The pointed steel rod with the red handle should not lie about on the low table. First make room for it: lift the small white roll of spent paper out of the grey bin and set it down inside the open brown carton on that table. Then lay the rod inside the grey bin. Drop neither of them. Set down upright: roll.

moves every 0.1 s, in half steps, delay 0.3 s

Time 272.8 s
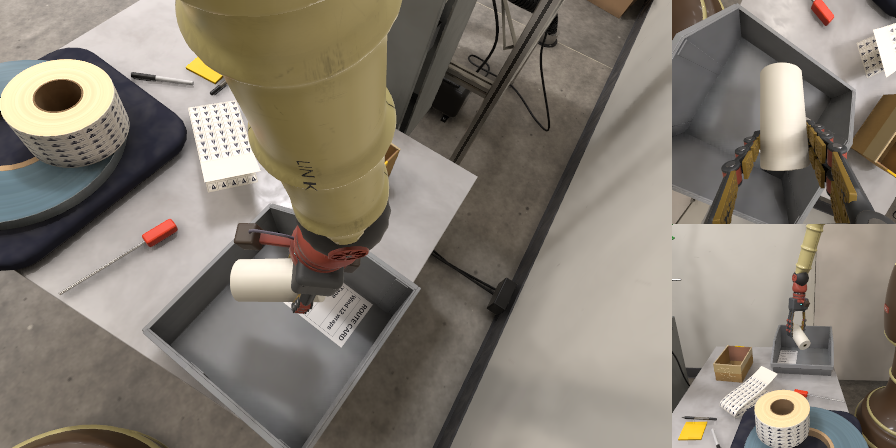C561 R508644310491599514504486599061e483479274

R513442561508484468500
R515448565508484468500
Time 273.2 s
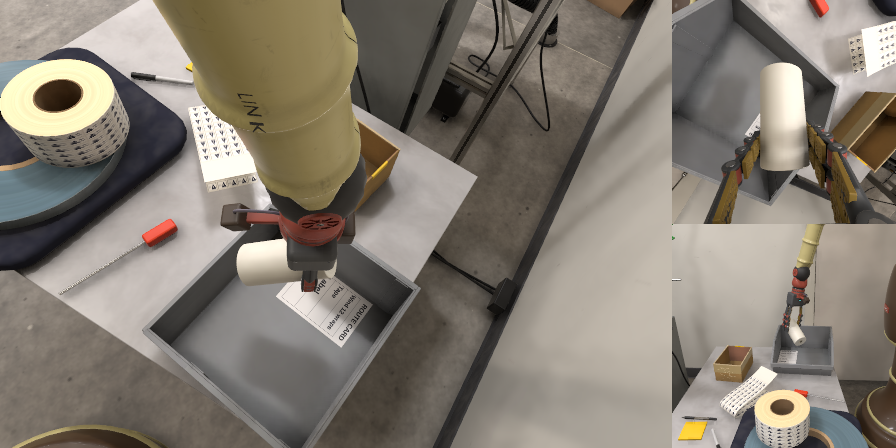C561 R510635317506598519493482598061e476470275

R517470573510484467500
R519476578510484467500
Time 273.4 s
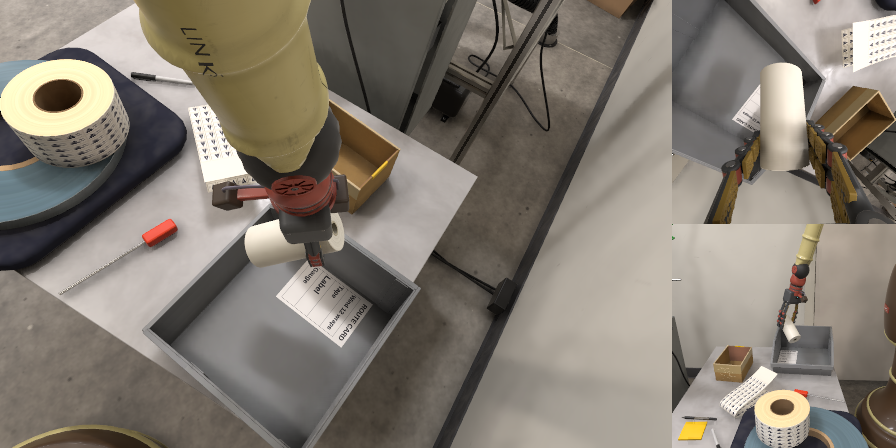C561 R512629325517596522485480597061e471467277

R519484578508484468500
R520486580510484467500
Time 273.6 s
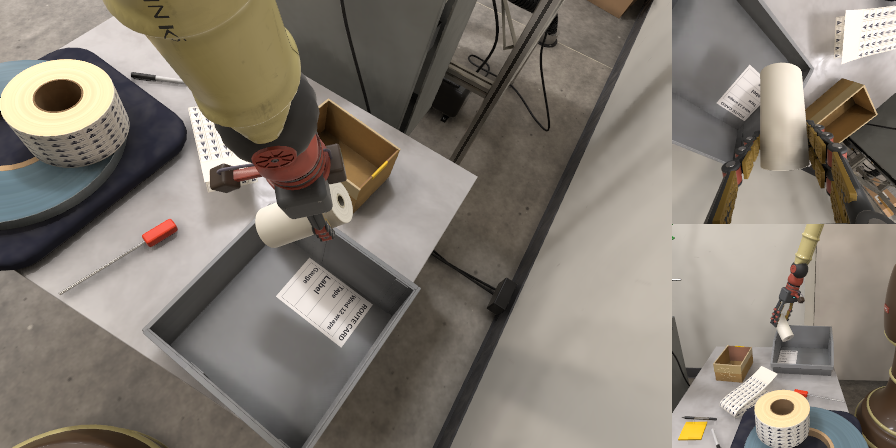C561 R514625333526593527477479595061e465467278

R520488580510482467500
R518492579511482469500
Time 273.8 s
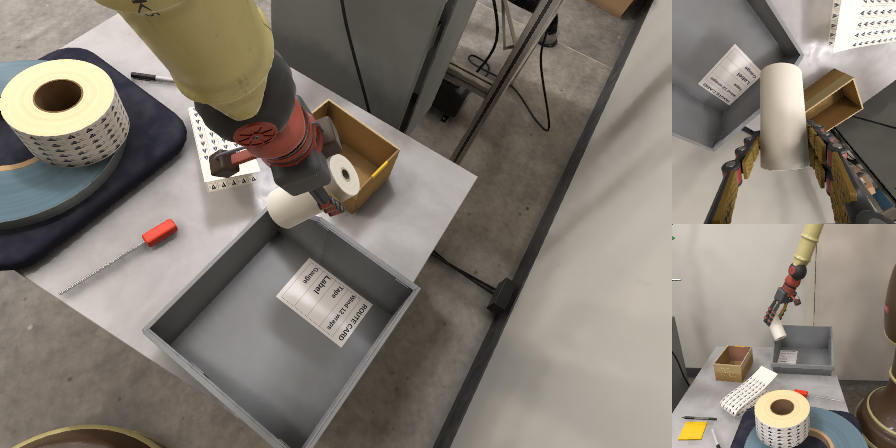C561 R516623342536588532469479593061e462469281

R519492578511484469500
R519496578510484467500
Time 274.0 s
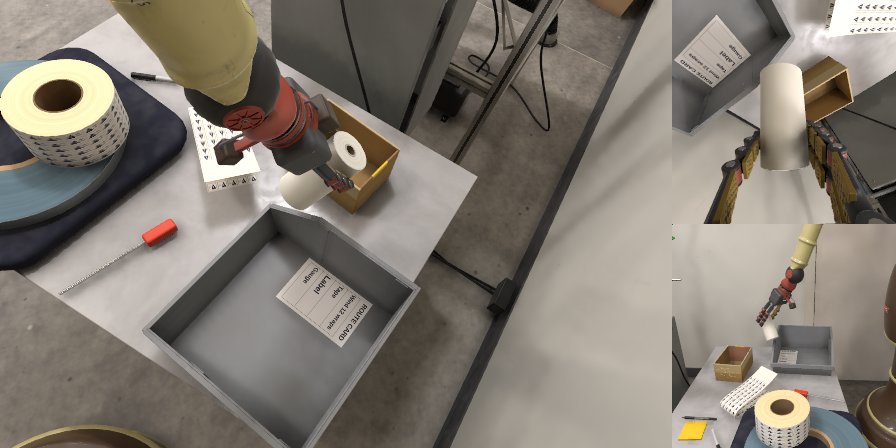C561 R518622351544582537461481590061e460472285

R520498580510484467500
R519504578510482467500
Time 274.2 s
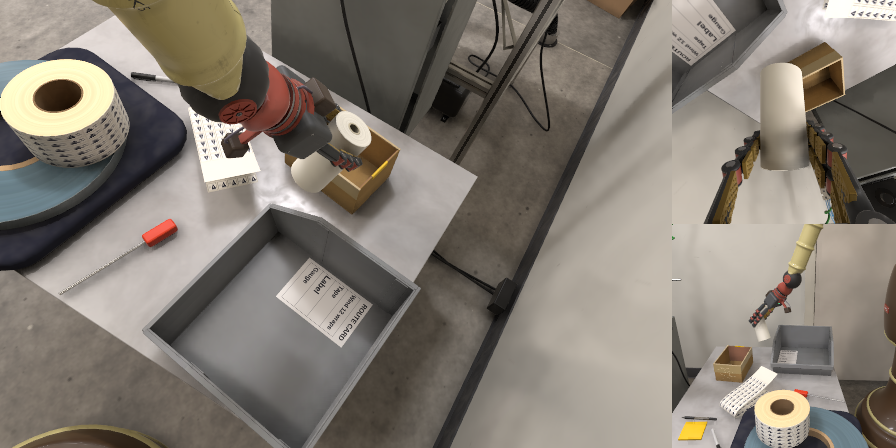C561 R520621360551575542453483586061e458477288

R519508578510482467500
R518516576511484469500
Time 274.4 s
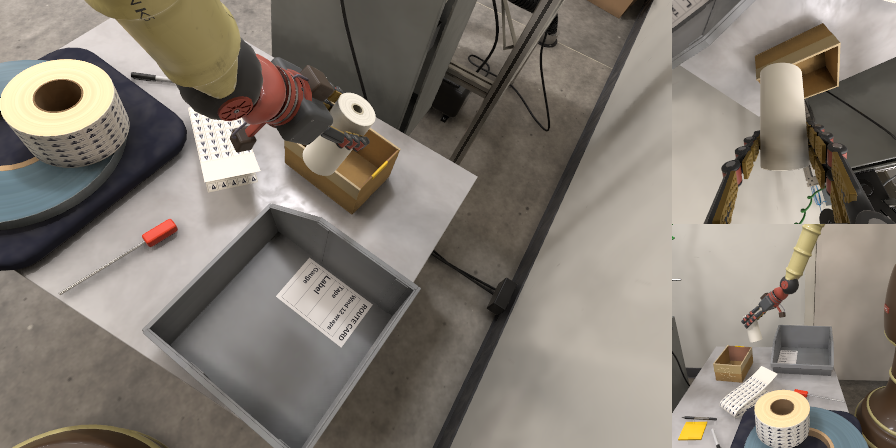C561 R523621369557567548446486583061e456483291

R516530568509486475500
R513542554506490481500
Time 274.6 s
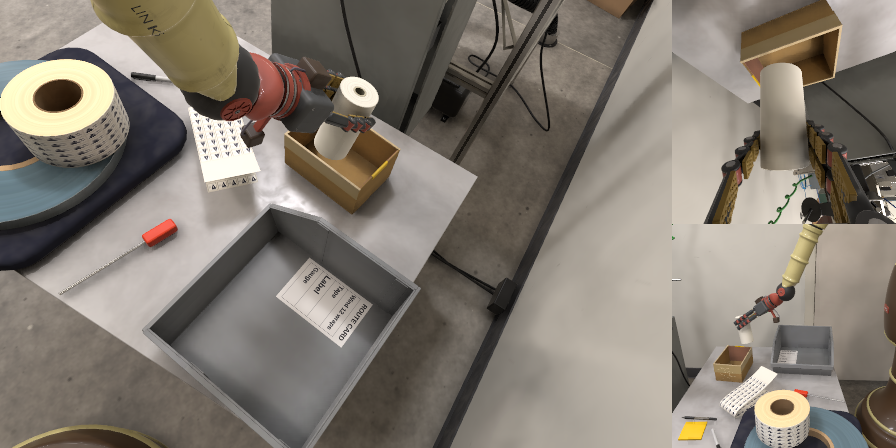C561 R525622378561559553440491579061e455491294

R510540531503494489500
R504528512
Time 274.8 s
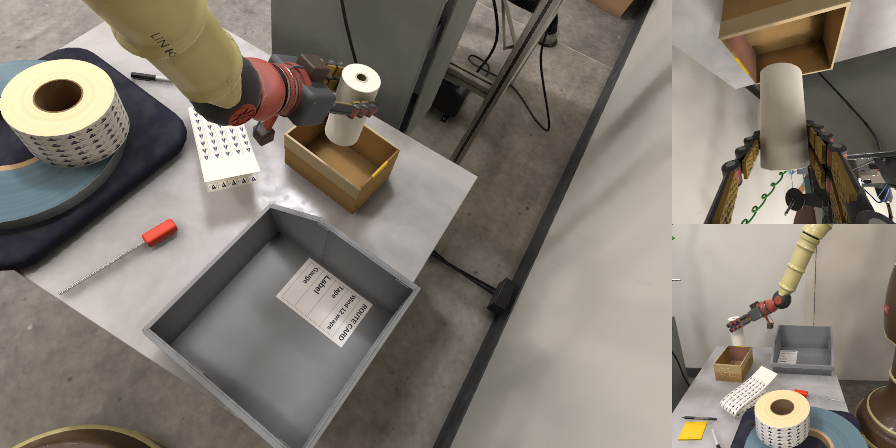C561 R527624387564549559434496575061e455500297

R502510499e495548487
R500500496
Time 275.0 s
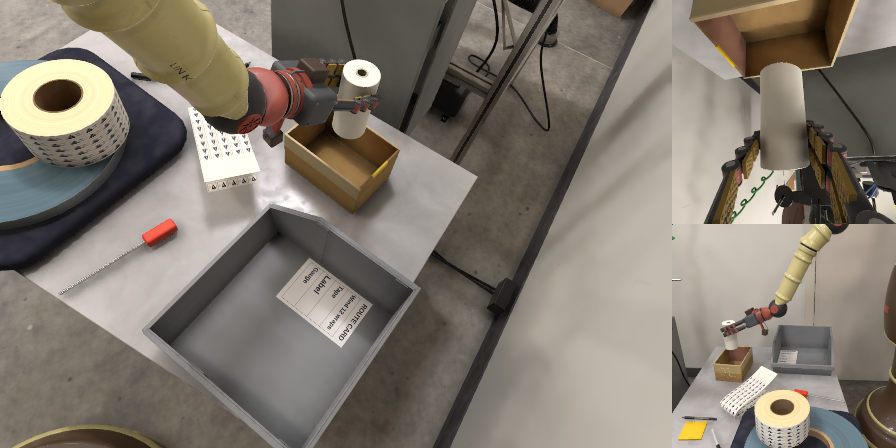C561 R528628393565543562431499573061e454511298

hold
hold
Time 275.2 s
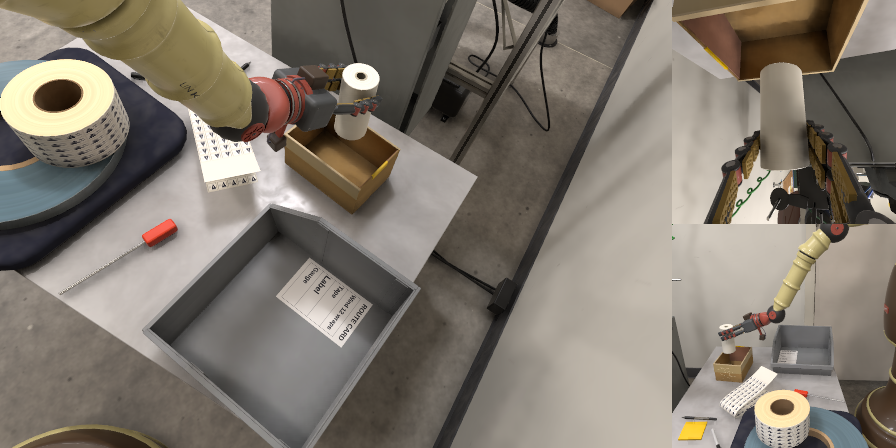C561 R529632395565542563430500572061e454517298

hold
hold
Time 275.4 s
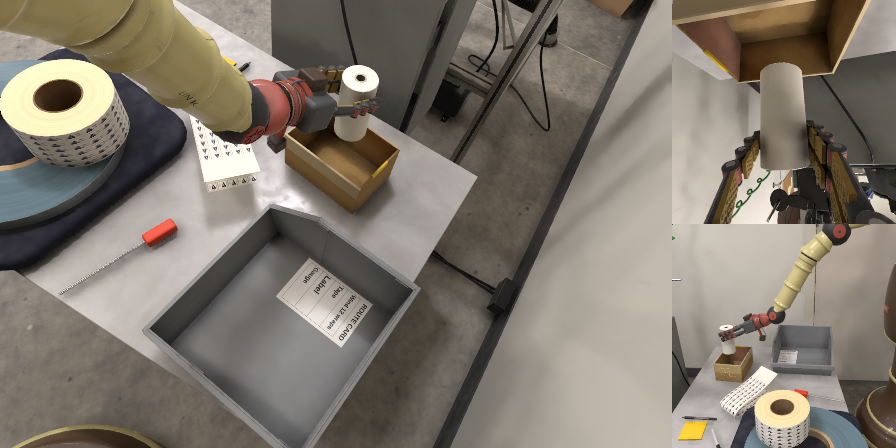C561 R529632395565541563430500572061e453519296

R503494496
R504494495
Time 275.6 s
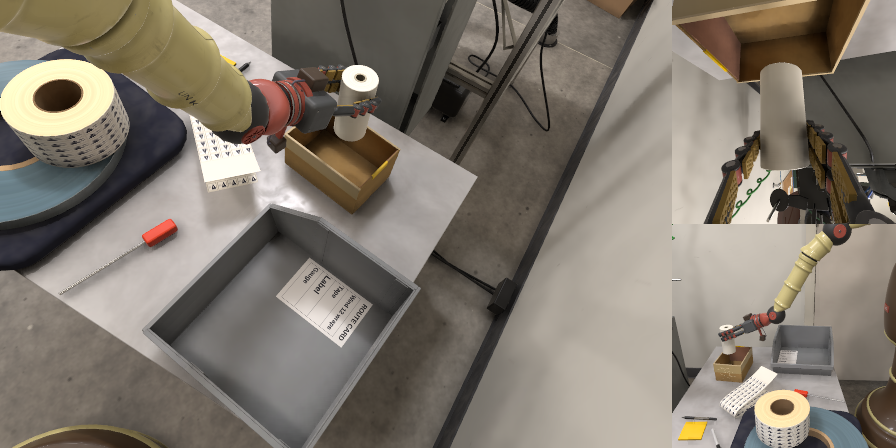C561 R529633395565542563430500572061e453519296

hold
hold
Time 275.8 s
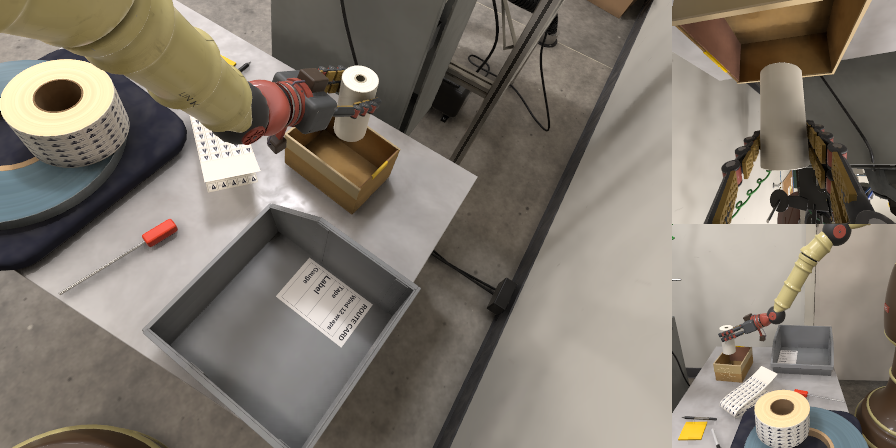C561 R529633395565542563430500572061e453519296

hold
R498508496502502499500
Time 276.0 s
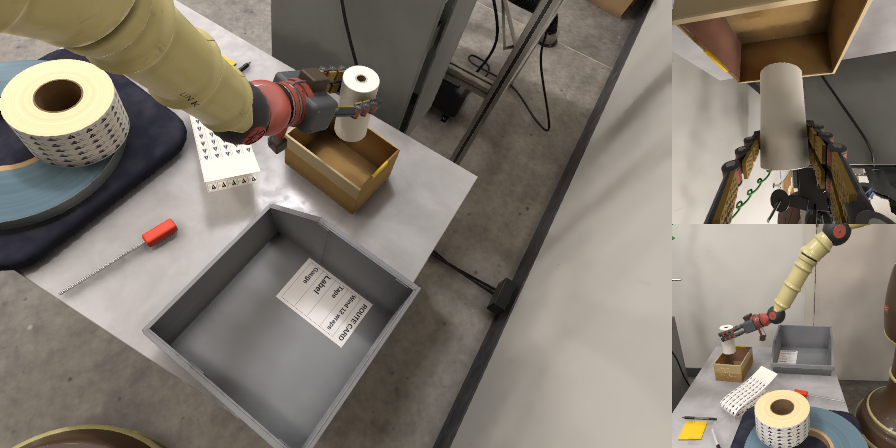C561 R529633395565542563430500572061e454519296

R497526495500504500500
R496554493500508500500
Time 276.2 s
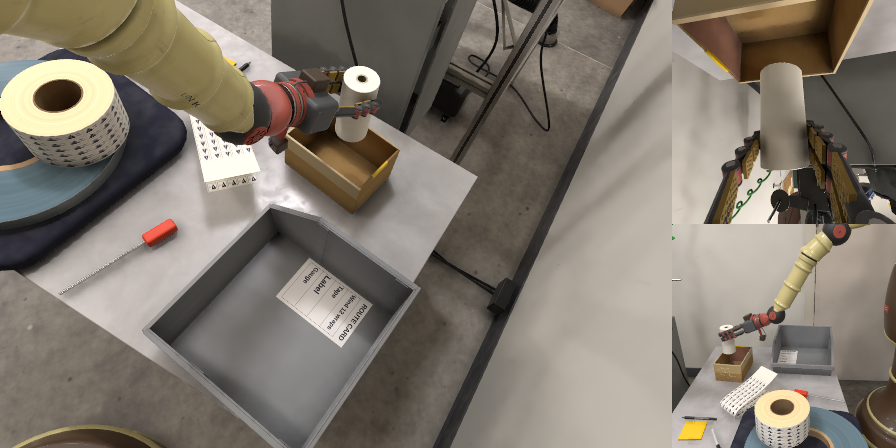C561 R529633395565542563430500572061e454519296

R498570496501510502500
R496580493501508502500
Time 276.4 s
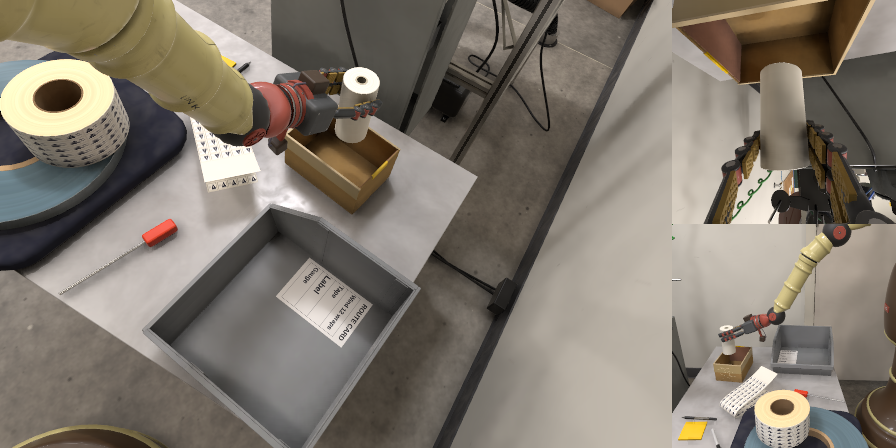C561 R529635395566542563431500573061e453520296

R499572494
R499558494
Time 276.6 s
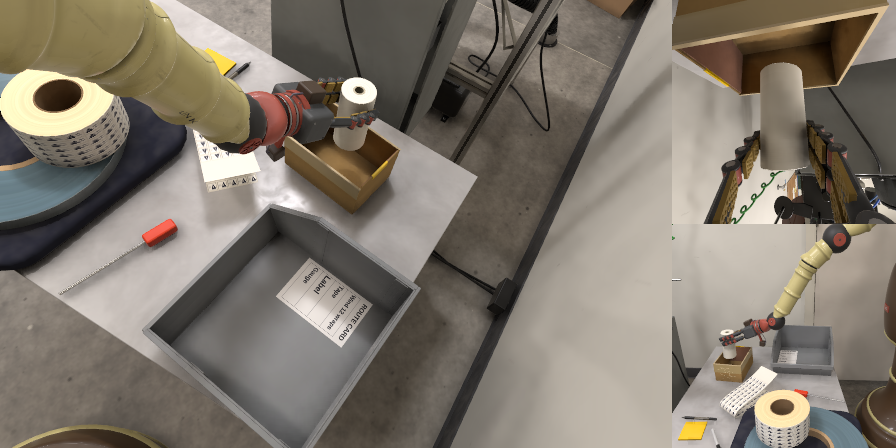C561 R529642395568542560434500575061e452526297

R499542494
R500524496
